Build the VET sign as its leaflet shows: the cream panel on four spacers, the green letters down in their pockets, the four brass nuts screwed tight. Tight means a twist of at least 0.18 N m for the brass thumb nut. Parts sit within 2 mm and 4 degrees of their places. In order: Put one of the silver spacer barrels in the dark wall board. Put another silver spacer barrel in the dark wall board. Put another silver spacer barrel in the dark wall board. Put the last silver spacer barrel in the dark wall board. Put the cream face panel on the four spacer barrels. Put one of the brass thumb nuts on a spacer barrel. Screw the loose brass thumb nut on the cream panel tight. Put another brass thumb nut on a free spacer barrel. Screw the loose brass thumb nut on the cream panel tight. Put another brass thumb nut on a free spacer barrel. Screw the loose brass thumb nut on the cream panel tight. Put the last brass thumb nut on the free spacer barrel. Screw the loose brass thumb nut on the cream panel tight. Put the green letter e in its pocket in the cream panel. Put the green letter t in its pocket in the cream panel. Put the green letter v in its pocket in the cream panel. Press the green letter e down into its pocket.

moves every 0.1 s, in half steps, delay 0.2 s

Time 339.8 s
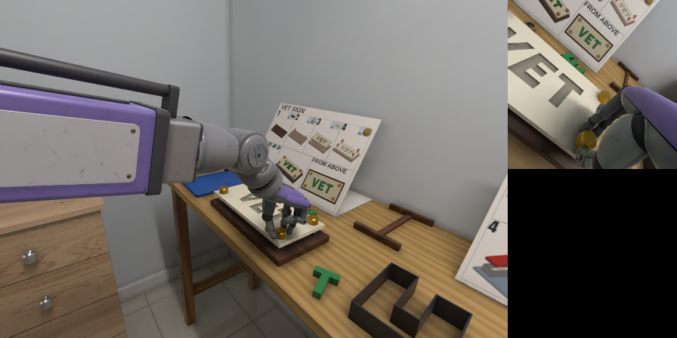C520 R514580373500600501580499561021t515527622i524564623m506564623r491531579l482532570e476524337

Rt505538481i497480494m499483491r500499496l501499496
Rt504535482i497481494m499484492r500499496l502499496
Rt504533484m500485493r500499496l502499496
Rr500499496l501500496
R502496498500506500500t504531486i497483495m500486494r500499496l501499496
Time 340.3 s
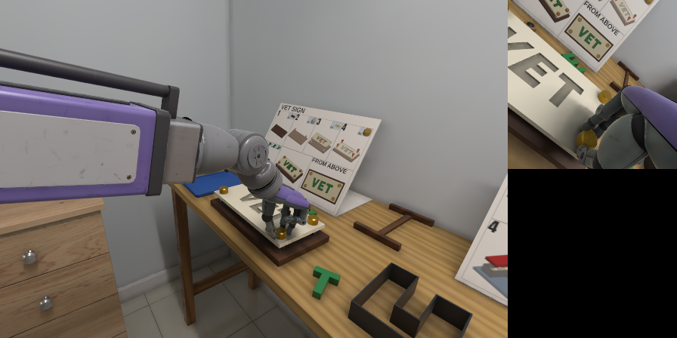C520 R514580373500600501580500560016t515531622i524562623m505563622r491530574l483531565e476524336

R500498498498538502500t504528488i497486496m500488495r500499496l500499496
R500498498498574502500t503524491i497488497m500490496r500499496l500500497
R500498498498602500500t504520492i497490497m500492496r500499496
R500498498500612498500t506515495i498492498m499493497
R502496498500586498500t504507498i499497499m499496498r500500499
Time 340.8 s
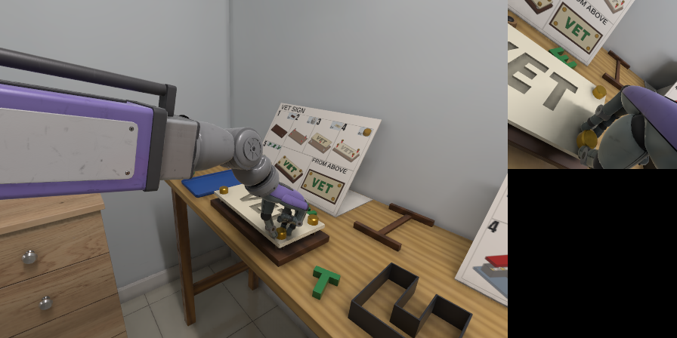C520 R514580373498600501597501524016t510531621i525561623m507565623r492529569l483530559e471524345

R501496496500546498500t502500500i500501500m500499500r500501502l500499501
Rt501500500
Rt502500500i500502500m500499500
Rm500501500
Rt501499499i500502500m500502499
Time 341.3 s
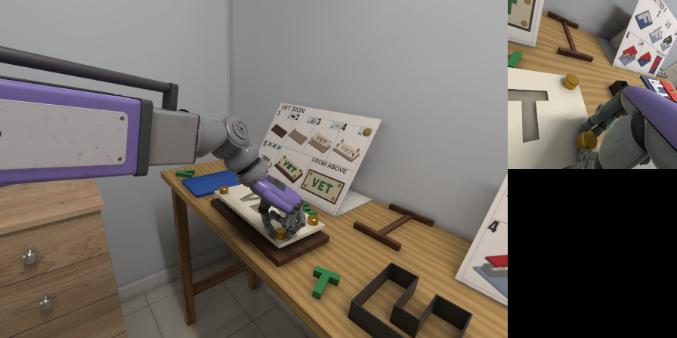C520 R514580373500600501599500485021t511529622i525563623m507566623r492529570l483530559e470524354

Rt501495499i500507500m500506499r500500501l500501502
Rt503494499i499509500m500506499r500501503l500501505
Rt503496500i499506500m500504500
Rt502499501i499501500m500500501r500501503l499502508
Rt501501501r500501503
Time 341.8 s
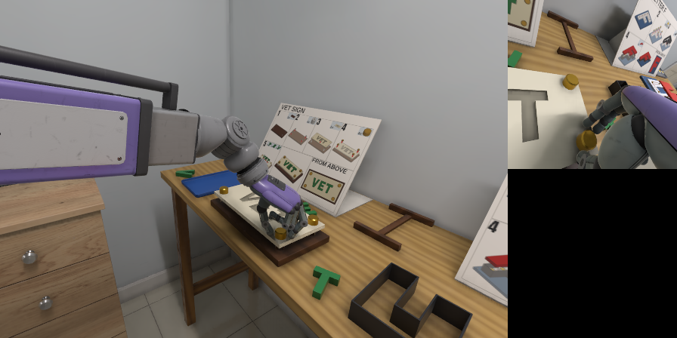C520 R514580373500600501599500485034t514523621i524572623m506572622r492530573l483530564e470524354

Rm500499500r499501503
Rr499501503
Rl500501502
Rr500500501
R500500498500486500500
R500500498498446502500
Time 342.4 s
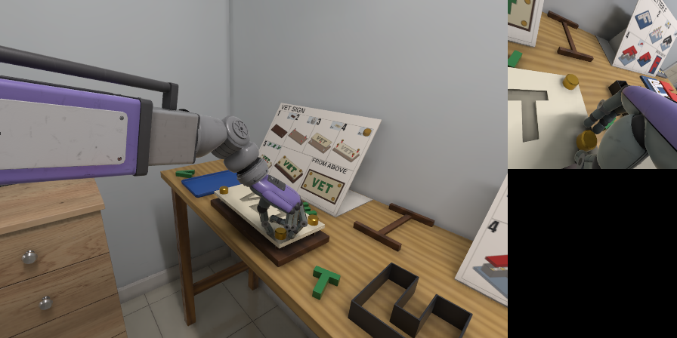C520 R514580373500600501599500485031t515524622i524570623m506571623r491532578l482532569e470524354

R497500496498408502500
R499498496500394500500
R499496496502398498500t500502500i500499500m500499500l501500501
R502496498504432497500t500505500i500496500m500496500
R502496498504468499500t500505500i500492500m500492500
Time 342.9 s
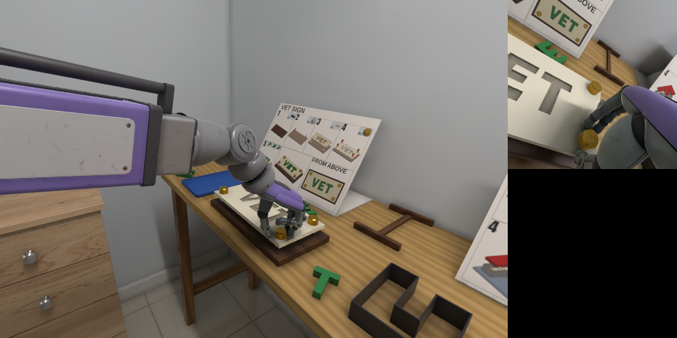C520 R513580373499600498587501549031t515524622i524570623m506571623r491531578l482533570e474524340

Rt500505500i500496500m500496500
Rt500505500i500495500m500495500
Rt501507498i499497499m500497499
Rt503524490i498487497m499488495r500499496l501499498
Rt505537479i497480493m499480490l501499496
Rt505537479i497480493m499480490r500499496l502499496
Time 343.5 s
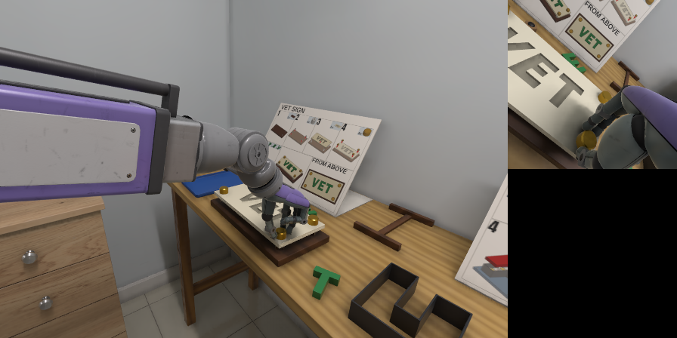C520 R514580373500600500579500561019t515530622i524563623m506565623r491531578l482532570e476524337

Rt503529486i497485495m499485493r500499496l502500496
Rt503528487i497486496r500499496l502500496
Rr500499496l501499496
R502498498500504500500t503525489i498488497m499487495r500499496l500499496
R500498498500534500500t502521492i498490498m499489496r500499496l500499496
